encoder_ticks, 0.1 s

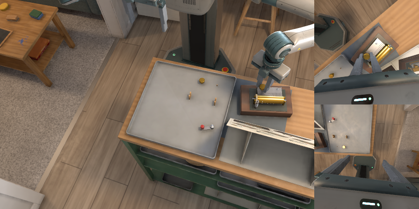R joints 109 11 -63 102 -63 114 -79, 442 11 1185, 0 0 -100, 0 -100 0, 128. L joints 48 84 -34 126 95 -104 -163, 405 477 941, 0 0 -100, 40 92 0, 25. Torso joints 626. Camera 1069 470 1955, -37 -31 -87, -43 89 -14
3293,2174,1326,3205,1331,3342,1149,128,2591,3003,1665,3487,3129,865,199,25,626

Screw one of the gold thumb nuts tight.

3293,2174,1326,3205,1331,3342,1149,128,2591,3003,1665,3486,3129,865,198,34,626
